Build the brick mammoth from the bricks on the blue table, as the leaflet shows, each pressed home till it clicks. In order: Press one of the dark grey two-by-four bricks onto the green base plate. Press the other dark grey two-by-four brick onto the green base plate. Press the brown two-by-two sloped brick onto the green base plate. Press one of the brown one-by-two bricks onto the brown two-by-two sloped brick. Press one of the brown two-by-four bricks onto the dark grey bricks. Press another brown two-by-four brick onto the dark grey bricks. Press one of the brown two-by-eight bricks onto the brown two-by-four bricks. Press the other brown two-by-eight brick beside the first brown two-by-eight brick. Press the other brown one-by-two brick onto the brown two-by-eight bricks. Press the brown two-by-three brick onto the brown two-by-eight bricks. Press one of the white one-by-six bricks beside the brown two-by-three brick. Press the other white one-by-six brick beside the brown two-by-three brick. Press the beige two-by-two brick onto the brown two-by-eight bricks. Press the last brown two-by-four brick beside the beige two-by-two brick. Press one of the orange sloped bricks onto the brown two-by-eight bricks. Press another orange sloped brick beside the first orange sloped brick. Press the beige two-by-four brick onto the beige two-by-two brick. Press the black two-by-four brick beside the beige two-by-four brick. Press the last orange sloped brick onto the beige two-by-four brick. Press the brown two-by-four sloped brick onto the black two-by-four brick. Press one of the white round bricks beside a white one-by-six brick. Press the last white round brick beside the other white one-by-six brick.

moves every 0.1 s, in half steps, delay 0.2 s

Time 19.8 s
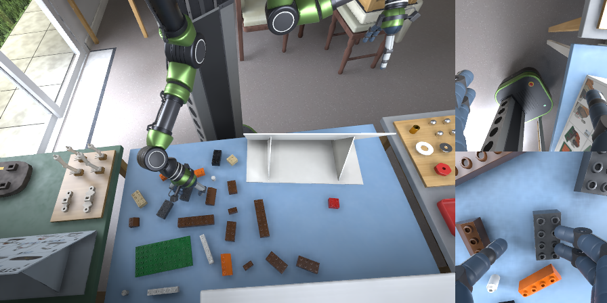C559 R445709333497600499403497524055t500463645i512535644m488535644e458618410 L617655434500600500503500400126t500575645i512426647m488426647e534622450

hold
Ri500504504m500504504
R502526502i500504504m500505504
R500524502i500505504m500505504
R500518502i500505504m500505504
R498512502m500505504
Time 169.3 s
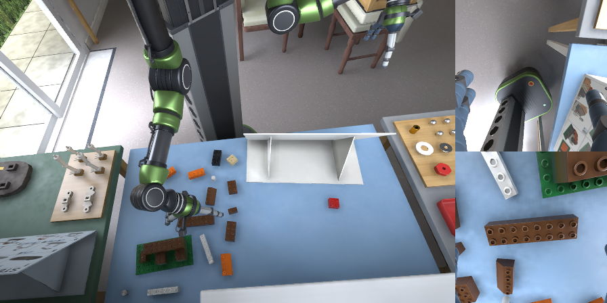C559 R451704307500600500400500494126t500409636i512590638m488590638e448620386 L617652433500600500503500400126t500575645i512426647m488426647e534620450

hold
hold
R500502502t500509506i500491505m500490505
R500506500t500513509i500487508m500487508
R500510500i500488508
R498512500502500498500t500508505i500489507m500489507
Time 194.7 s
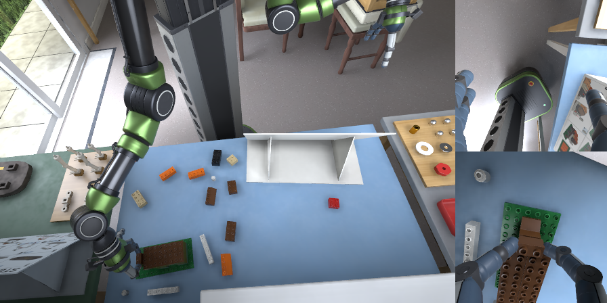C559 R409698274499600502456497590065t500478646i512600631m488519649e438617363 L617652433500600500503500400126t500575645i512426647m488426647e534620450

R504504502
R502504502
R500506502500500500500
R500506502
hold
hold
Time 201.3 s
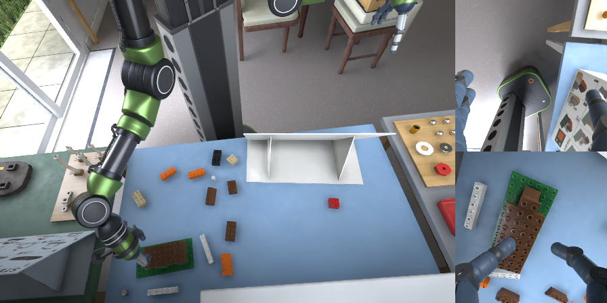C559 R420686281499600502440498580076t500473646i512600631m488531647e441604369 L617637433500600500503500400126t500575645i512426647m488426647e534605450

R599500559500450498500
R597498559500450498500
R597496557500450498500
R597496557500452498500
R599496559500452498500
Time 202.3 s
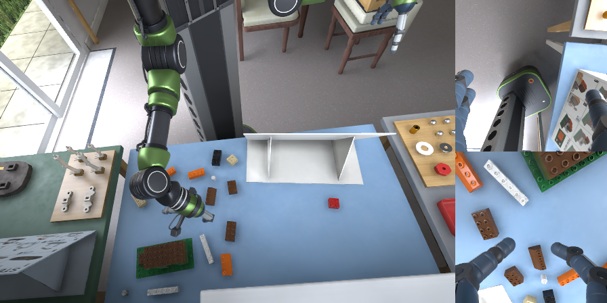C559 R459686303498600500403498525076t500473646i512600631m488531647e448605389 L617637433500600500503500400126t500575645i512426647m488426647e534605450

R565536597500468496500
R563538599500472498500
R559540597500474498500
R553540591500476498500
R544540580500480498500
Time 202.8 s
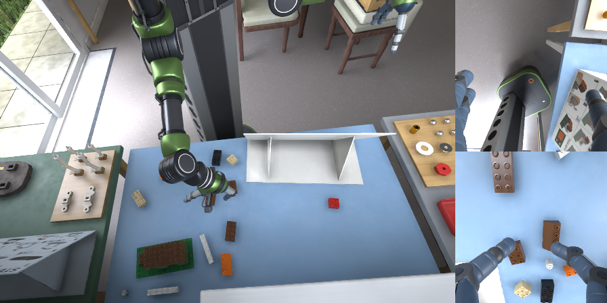C559 R474692321499600500400499501076t500473646i512600631m488531647e446604399 L617637433500600500503500400126t500575645i512426647m488426647e534605450

R538538566500484498500
R527540551
R518538535500492498500
R509536524
R505530514
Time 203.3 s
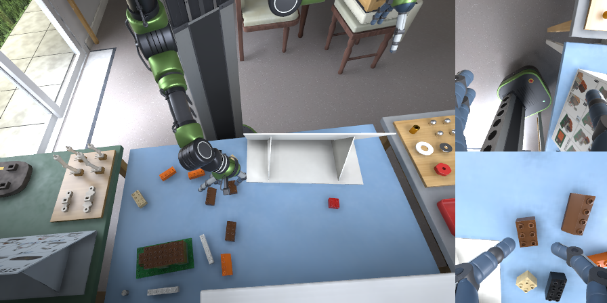C559 R482699334499600499401499490076t500473646i512600631m488531647e441603405 L617637433500600500503500400126t500575645i512426647m488426647e534605450

R500522508
hold
hold
hold
hold
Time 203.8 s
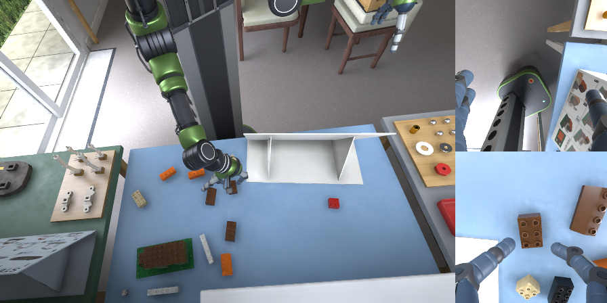C559 R483705337500600500401500488076t500473646i512600631m488531647e440603404 L617637433500600500503500400126t500575645i512426647m488426647e534605450

R498500500t500491500i500493504m500504500
Ri500489506
R498502500i500489506
R498504502i500490506
Ri500488508
R498504500i500489508
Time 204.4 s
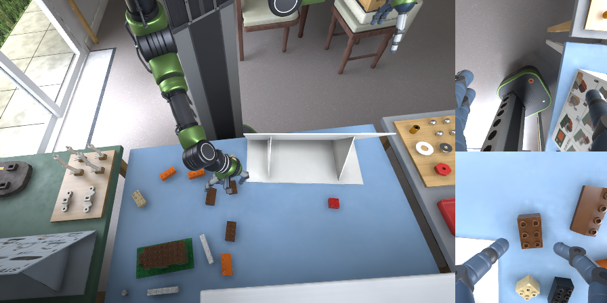C559 R483705337500600500401500488080t500464646i512589637m488534647e441603403 L617637433500600500503500400126t500575645i512426647m488426647e534605450

Ri500489507
R498504500502500500500i500488504
Ri500486502
Ri500489501
R498502500i500488500
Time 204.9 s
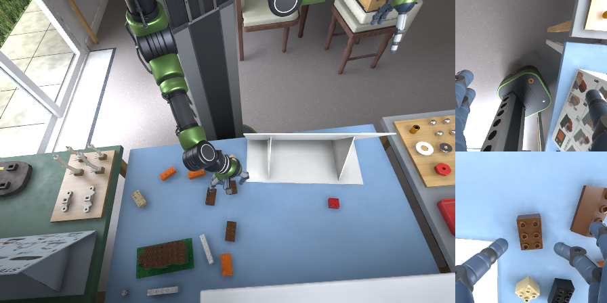C559 R483706337500600500401500488072t500464646i512572646m488534647e441603403 L617637433500600500503500400126t500575645i512426647m488426647e534605450

Ri500489500
Ri500489500
Ri500489500
Ri500489500
Ri500489500
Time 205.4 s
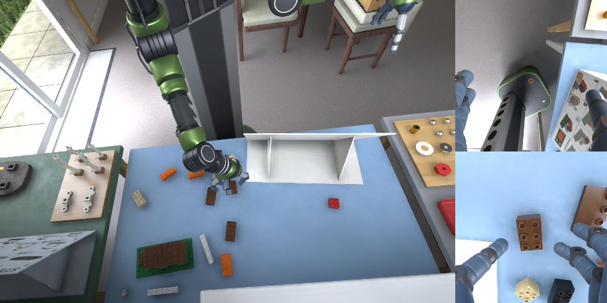C559 R483706337500600501401500488064t500464646i512554647m488534647e441603402 L617637433500600500503500400126t500575645i512426647m488426647e534605450

Ri500488500
Ri500489500
R498504502t500505499i500499500m500497499
R498510502t500499500i500498500m500501500
R498514502t500499500i500497500m500501500
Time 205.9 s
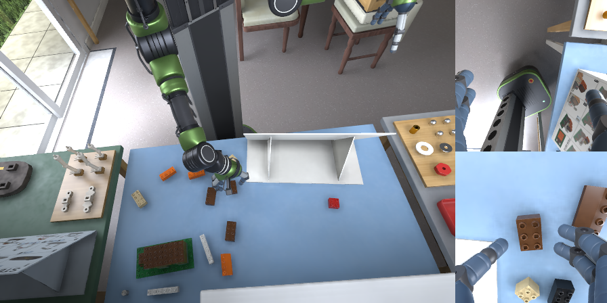C559 R483706337500600501401500488055t500464645i512538647m488534647e441603402 L617637433500600500503500400126t500575645i512426647m488426647e534605450

R496516502
R498516502498500500500
R498516502
R498514502
R500512502
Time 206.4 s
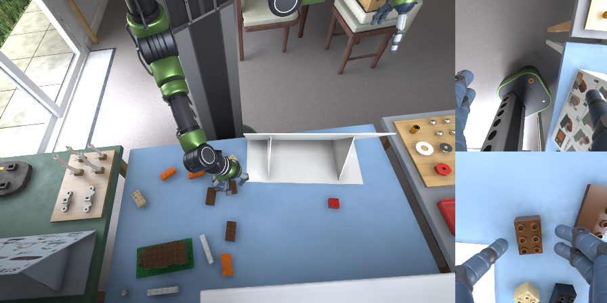C559 R483709337500600500401500488054t500464645i512536647m488535647e442603401 L617637433500600500503500400126t500575645i512426647m488426647e534605450

R500510500
hold
R498502500
hold
hold
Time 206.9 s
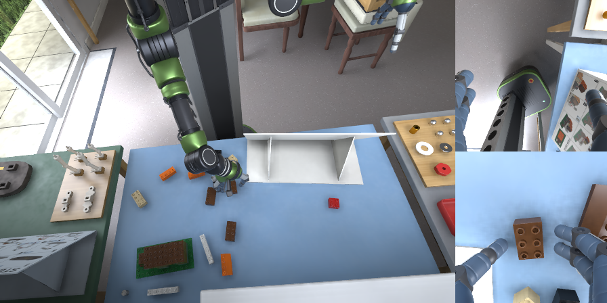C559 R483711337500600500401500488054t500464645i512535647m488535647e442604400 L617637433500600500503500400126t500575645i512426647m488426647e534605450

Rt500504500i500495500m500496500
Rt500505500m500495500
Rt500505500i500495500m500495500
Rt500505500i500494500m500495500
Rt500505500i500494500m500495500
Rt500505500i500494500m500495500
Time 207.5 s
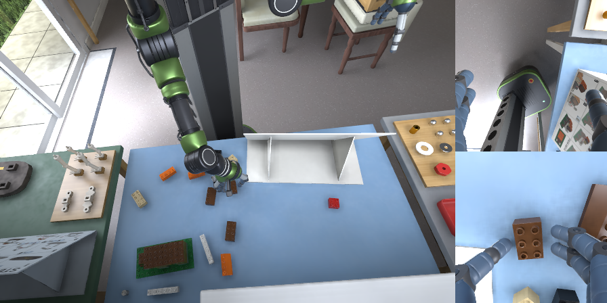C559 R483711337500600500401500488045t500468645i512531647m488530647e442604400 L617637433500600500503500400126t500575645i512426647m488426647e534605450

Rt500505500i500494500m500495500
Rt500505500i500494500m500495500
Rt500505500i500494500m500495500
Rt500505500i500494500m500495500
Rt500501500i500498500m500499500
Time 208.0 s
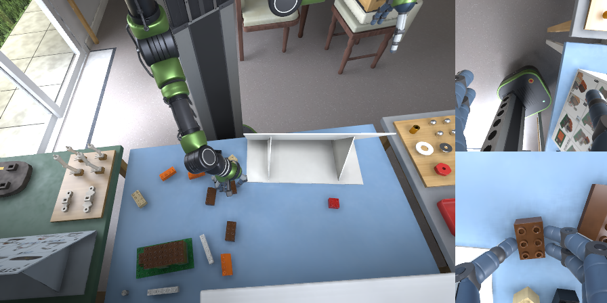C559 R483711337500600500401500488030t500476645i512522647m488523647e442604400 L617637433500600500503500400126t500575645i512426647m488426647e534605450

Rt500511496i500491496m500492497
Rt500521491i500483493m500484494
Rt500529486i500477490m500478491
Rt500527487
Rt500526488i500477491m500478491
hold
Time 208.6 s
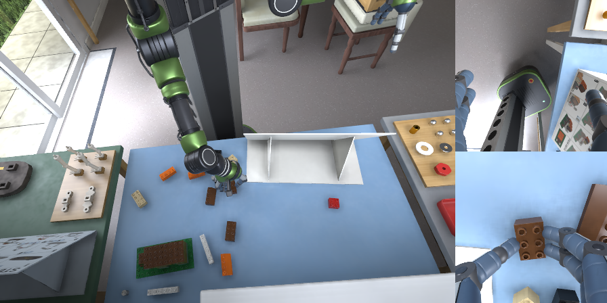C559 R483711337500600500401500488025t500479644i512521647m488521646e442604400 L617637433500600500503500400126t500575645i512426647m488426647e534605450

R500498502
R500488502
R500478504
R498468504
R498460500
R494450492500502500500
R489442481500506500500
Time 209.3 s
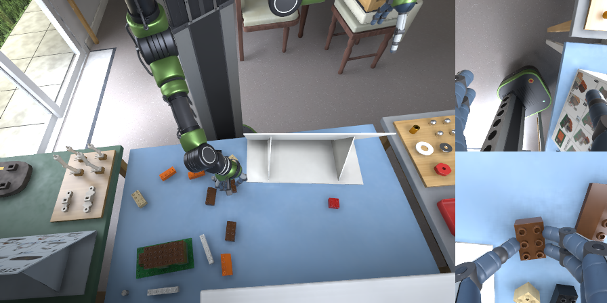C559 R483709338500600500401500488025t500479644i512521647m488521646e441603402 L617637433500600500503500400126t500575645i512426647m488426647e534605450

R478436459500512500500
R465434438500520500500
R456436420500526500500
R449442411500530502500
R441446405500536502500
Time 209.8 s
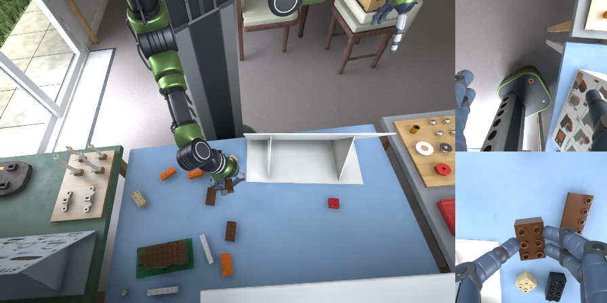C559 R480698332500600500400500493025t500479644i512521647m488521646e442603405 L617637433500600500503500400126t500575645i512426647m488426647e534605450

R435452407500540502500
R429462414500544502500
R426474424500548502500
R424484434500548502500
R423492444500550502500
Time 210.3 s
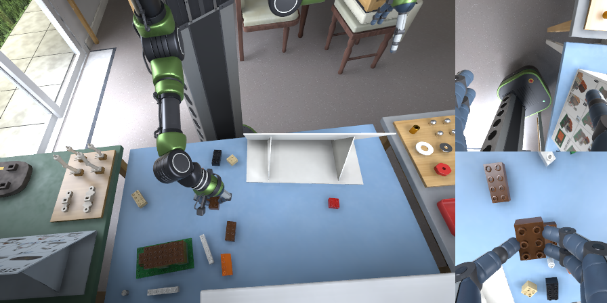C559 R469687315500600500402500517025t500479644i512521647m488521646e447604399 L617637433500600500503500400126t500575645i512426647m488426647e534605450

R423492450500550502500
R423494452500550502500
R425492452500550502500
R427492452500550504500
R425492452500550504500
